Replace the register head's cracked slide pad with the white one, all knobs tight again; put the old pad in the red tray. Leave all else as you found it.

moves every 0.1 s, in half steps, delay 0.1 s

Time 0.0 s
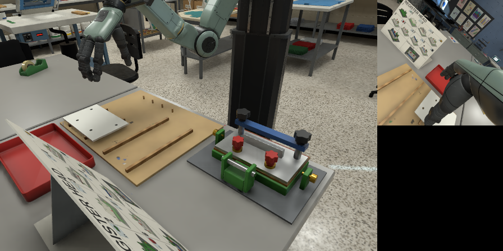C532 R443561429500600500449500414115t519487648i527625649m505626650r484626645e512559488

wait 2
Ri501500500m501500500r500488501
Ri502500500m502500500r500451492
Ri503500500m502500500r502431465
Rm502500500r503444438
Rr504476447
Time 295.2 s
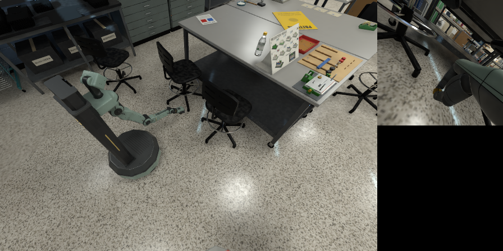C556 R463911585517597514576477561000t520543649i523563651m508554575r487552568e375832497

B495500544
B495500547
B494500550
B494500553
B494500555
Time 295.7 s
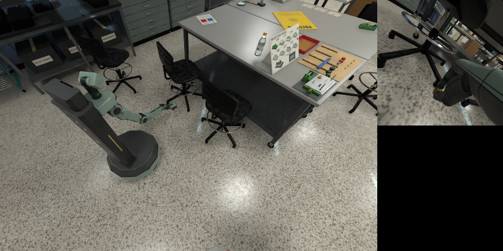C556 R433911604514597517564477574000t520543649i523563651m508554575r487552568e363832502

B493499558
B493499560
B493499561
B493499562
R499500501 B492499564
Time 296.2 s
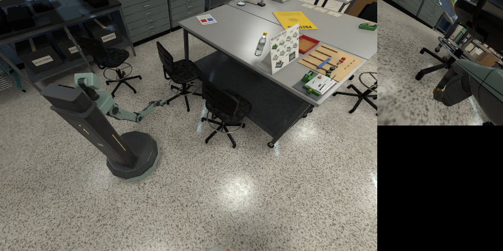C556 R393911620510597520545477586000t520543649i523563651m508554575r487552568e347832505

B492499566
B492499568
B493499568
B492499569
B492499570
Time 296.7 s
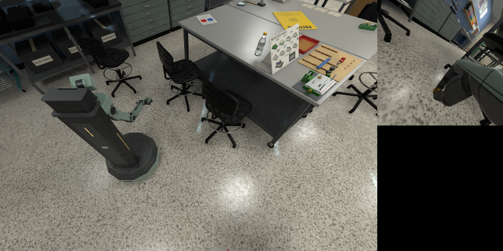C556 R348910627505597522524477594000t521543649i523563651m508554575r487552568e333832505

B492499570
B492499570
B492499571
B492499571
B492499570
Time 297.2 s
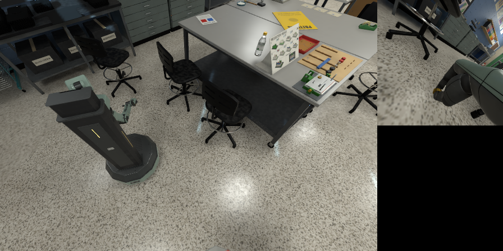C556 R291910620498597523495477597000t521543649i523563651m508554575r487552568e311832497

B492499570
B492499569
Rt501513496 B493499568
B493499567
B493499566
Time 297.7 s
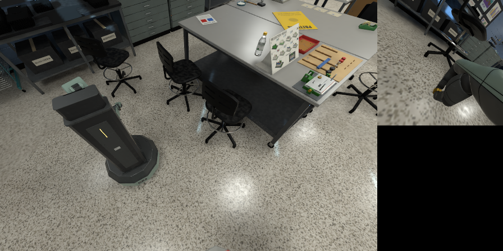C556 R248910602493597522471477593000t520543649i523563651m508554575r487552568e298832489

B493499565
B493499563
B493499561
B493499559
B494499558
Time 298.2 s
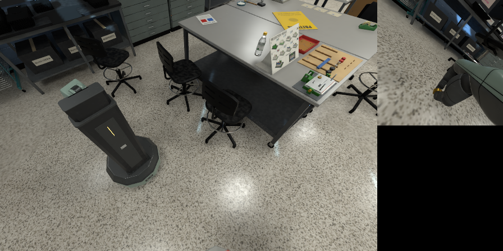C556 R210911573488597519449477583000t520543649i523564651m508554575r487552568e286832476

B494499555
B494499553
R501500501 B494499550
B495499548
B496499545
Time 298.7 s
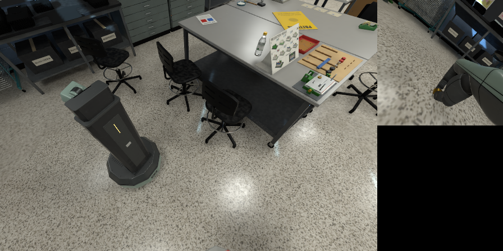C556 R182911539484597516432477569000t520543649i523564651m508554575r487552568e278832461

B496499542
B496499539
B496499536
B496499533
B497499529
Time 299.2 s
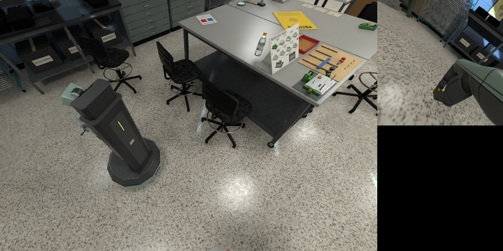C556 R169911515482597513422477559000t520543649i523564651m508554575r487552568e276832453

R501498501 B498499525
R501500501t503513496i501488496 B498499523
B498499520
B498499516
R501500501 B499499512
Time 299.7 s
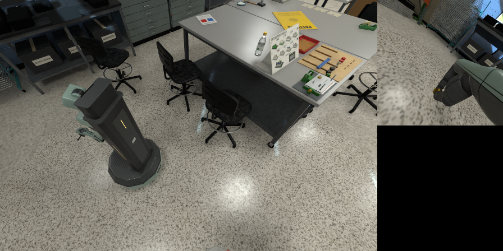C556 R162911497481597512417477551000t520543649i522564651m508554575r487552568e274832446

B499499508
B500499505
B500499502
B498499500
B494499500
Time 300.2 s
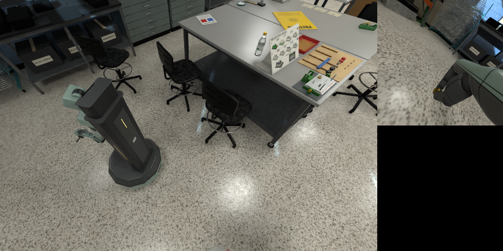C556 R161911493480597511416477549000t520543649i522564651m508554575r487552568e274832444

B490499499
B487499496
B485499494
B481499494
B478500493
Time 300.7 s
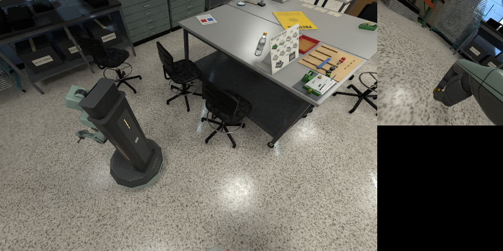C556 R166911490480597511415477548000t520543649i522564651m508554575r487552568e281832441

B475500490
B472500490
B469500489
B466501488
B463501488
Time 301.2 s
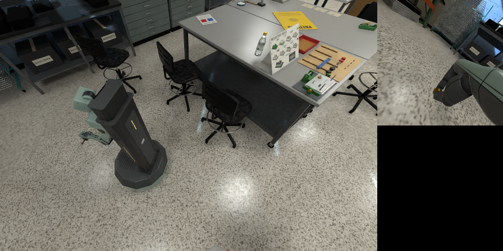C556 R179911485480597511415477547000t520543649i522564651m508554575r487552568e293832438

B460501490
B458502491
B455502492
B453502495
B451502496
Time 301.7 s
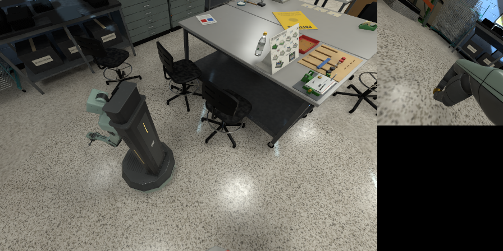C556 R202911482480597511416477549000t520543649i522564651m508554575r487552568e315832433

B449502497
B446502499
B444502500
R500498500 B442502501
B441502502
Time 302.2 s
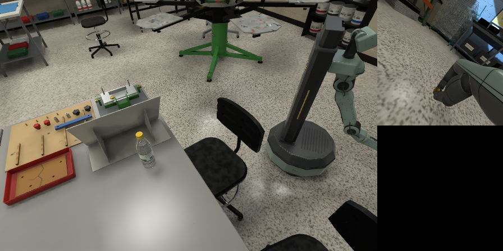C545 R891891464517597486574477437000t520543649i522564651m508554575r487552568e786813534

B440501503
B438501504
B437501503
B436501502
B435501502
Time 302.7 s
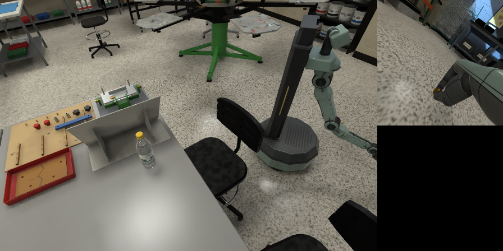C545 R864891478517597486574477437000t520543649i522564651m508554575r487552568e761813547

B434501502
B433501502
B433500502
B433500502
B433500501
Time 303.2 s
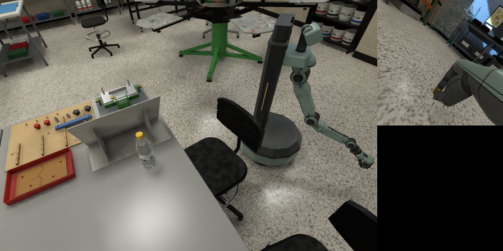C545 R827891496518597486574477437000t520543649i522564651m508554575r487552568e721813566

B432500501
Rt501513496i502488496 B433500502
B434500501
B434500501
B434500501
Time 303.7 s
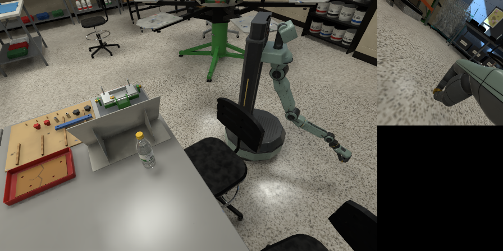C545 R797891510517597486574477437000t520543649i522564651m508554575r487552568e695813579

B435500501
B436500501
B438500501
B439500501
B440500500
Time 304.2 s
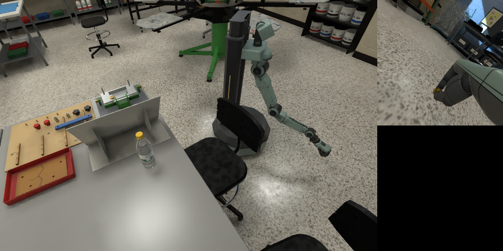C545 R765891526518597486574477437000t519543649i522564651m508554575r487552568e662813595

B442500500
B444500500
B445500501
B447500501
B449500500
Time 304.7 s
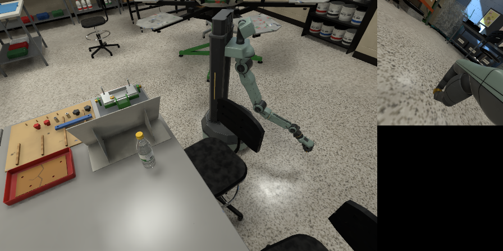C545 R736891540517597486574477437000t519543649i522564651m508554575r487552568e633813609

B452500500
B454500500
B456500500
B459500500
B462500500
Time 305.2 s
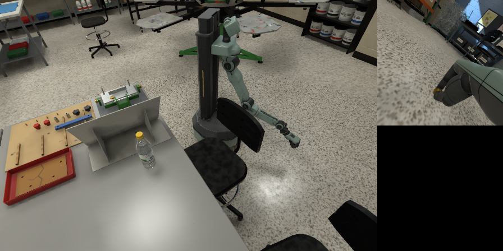C545 R712891552518597486574477437000t519543649i522564651m508554575r487552568e610813621

B465500500
B467500500
B470500500
B473500500
B476500500
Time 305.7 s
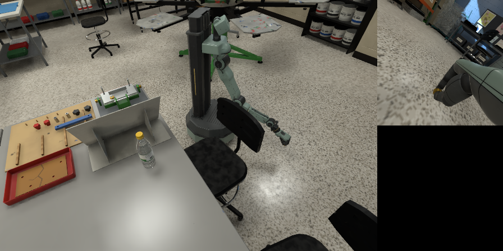C545 R695891561518597486574477437000t519543649i522564651m508554575r487552568e592813629

B480500500
B483500499
B486500499
B489500499
B492500499
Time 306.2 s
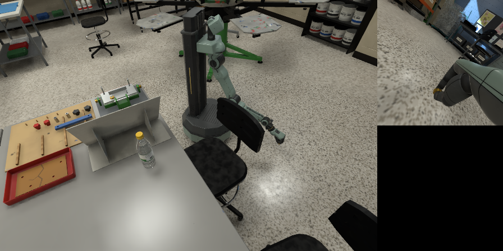C545 R685891566518597486574477437000t519543649i522564651m508554575r487552568e582813635

B495500499
hold
B496500502
B491500505
B486500510
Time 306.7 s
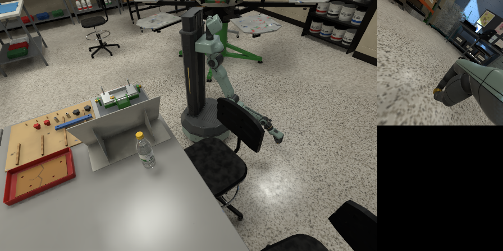C545 R682892568517597486574478437000t519543649i522564651m508554575r487552568e579813636

B481499515
B476499519
B471499521
R502498501 B466499524
B461499528
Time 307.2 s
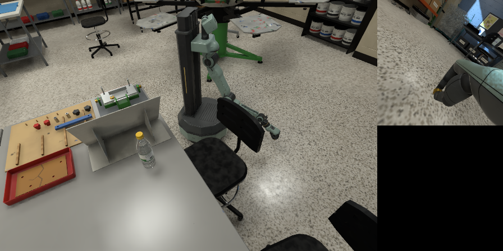C545 R677892584518597487578478442000t519543649i522564651m508554575r487552568e569813647

B457498531
B453498534
B449498535
B446498537
B443498540
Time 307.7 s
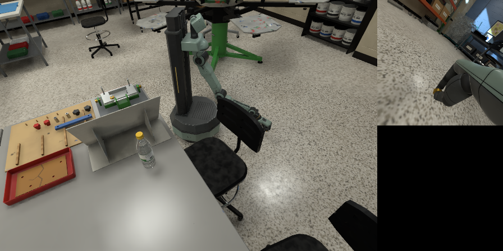C545 R665892611520597489584477451000t519543649i522564651m508554575r487552568e552813660

R499500502 B441497542
B439497544
B437497543
B436497544
B436497545
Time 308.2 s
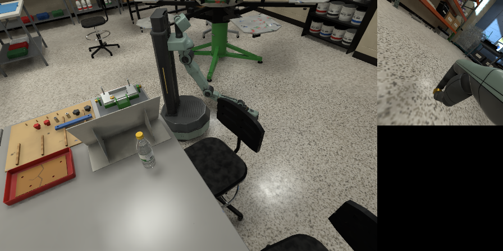C545 R642892648521597492591477466000t519543649i522564651m508554575r487552568e522813677

B435497545
B435497545
B436497545
Rt503513496 B437497545
B439497543
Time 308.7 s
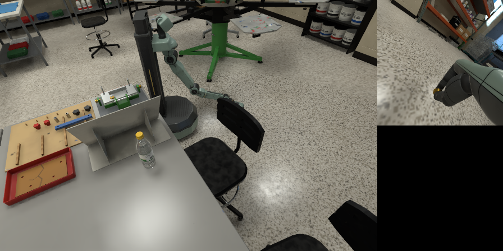C545 R611891683522597496596477483000t519543649i522564651m508554575r487552568e488813690

B441497541
B443498539
B446498538
B449498537
B452498534
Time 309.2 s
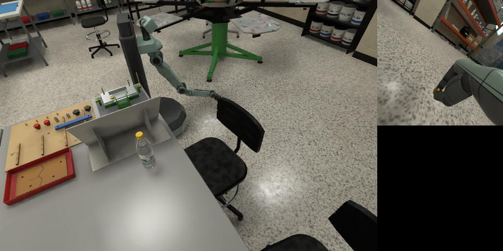C545 R574891712523597500597477500000t520543649i522564651m508554575r487552568e449813697

B457498530
B461498527
B465499523
R501500498 B470499520
B475499517
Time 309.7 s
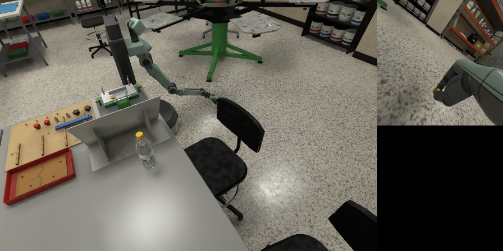C545 R551891725523597503597477510000t520543649i522564651m508554575r487552568e431813697

R501500498 B480499513
B485499509
B490499506
R500502500
B497499502
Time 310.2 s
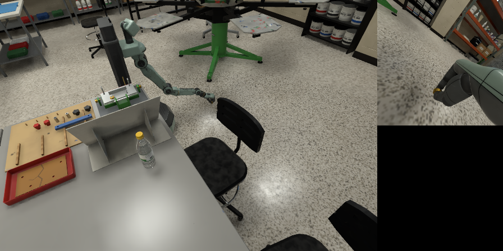C545 R539891729522597504596477515000t520543649i522564651m508554575r487552568e420813696

B493499503
B486499502
B479499499
B472500496
B467500493
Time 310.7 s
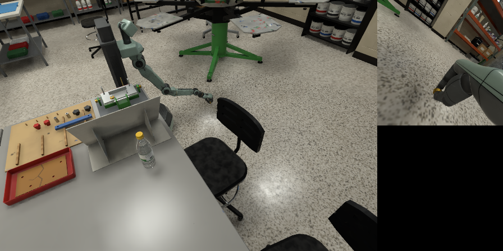C545 R531892729522597504596478516000t520543649i522564651m508554575r487552568e411813694

B461500493
B456500494
B451501494
B448501494
B444501496
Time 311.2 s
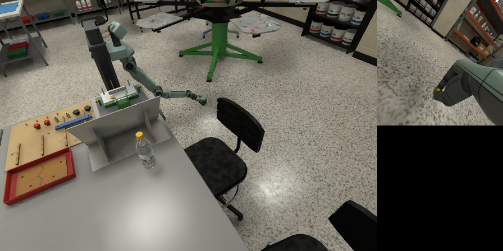C545 R513891720522597504596477516000t520543649i522564651m508554575r487552568e394813686

B441501496
B439501497
B438501498
B437501498
B436501499
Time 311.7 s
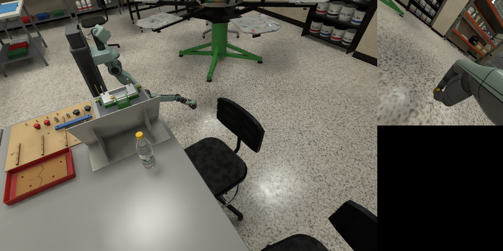C545 R480892704522597504596477515000t520543649i522564651m508554575r487552568e358813669

B437501500
B438501500
B440501501
B443501501
B447501502
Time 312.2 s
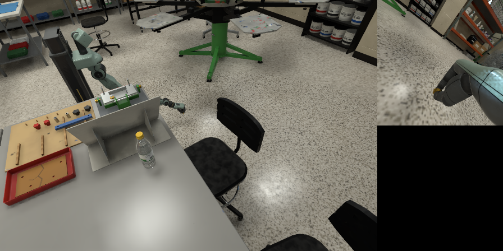C545 R448891689522597504596477514000t520543649i522564651m508554575r487552568e327813655

B450501502
B454500502
B459500502
B465500500
B471501500
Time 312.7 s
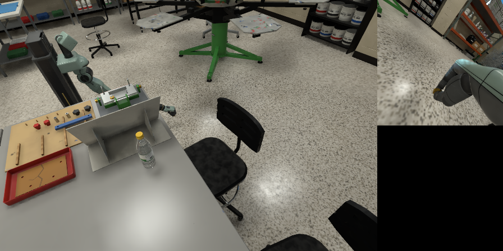C545 R427891680522597504596477515000t520543649i522564651m508554575r487552568e308813648

B477500500
B483500502
B489500501
hold
hold
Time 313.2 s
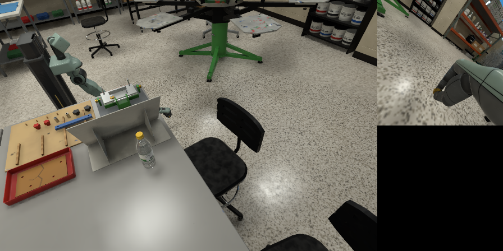C545 R416891676522597504596477515000t520543649i522564651m508554575r487552568e297813643

hold
hold
hold
R500498500
R500494500
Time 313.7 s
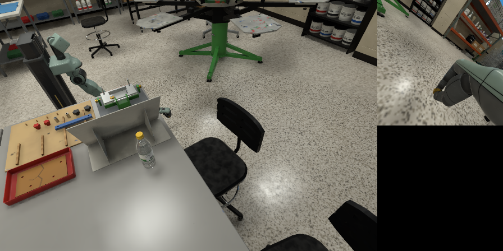C545 R416891676522597504596477515000t520543649i522564651m508554575r487552568e297813643

R500488500e500486500
R500480500e502476501
R500474500e502470501
R499470502e500468500
R499464502e500462500
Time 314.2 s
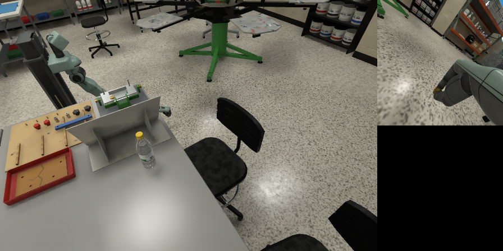C545 R416886676522597504596477515000t520543649i522564651m508554575r487552568e297809643

R500456500e500460500
R500452500e497460500
R500450500t501513496e496462499
R500454500e497462500
R500458500e500460500
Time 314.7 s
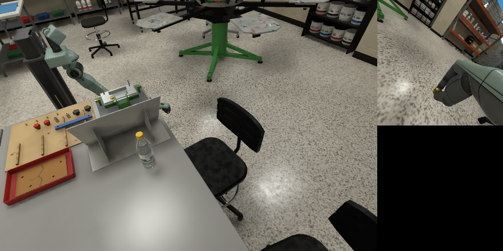C545 R416873676522597504596477515000t520543649i522564651m508554575r487552568e296798643

R500462500e502458501
R500458500e500460500
R500460500e500460500
R500460500e500460500
R500462500e500460500
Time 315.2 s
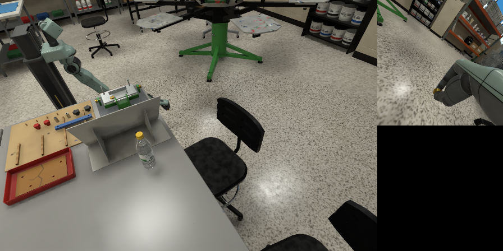C545 R416862676522597504596477515000t519543649i522564651m508554575r487552568e296787643

R500460500e500460500
R500460500e500460500
R500460500e500460500
R500458500e500460500
R500458500e500460500
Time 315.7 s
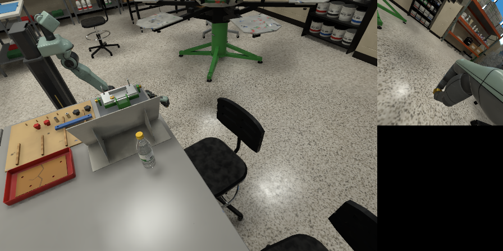C545 R416850676522597504596477515000t519543649i522564651m508554575r487552568e296774643

R500460500e500460500
R500462500e500460500
R500462500e500460500
R500462500e500460500
R500462500e500460500
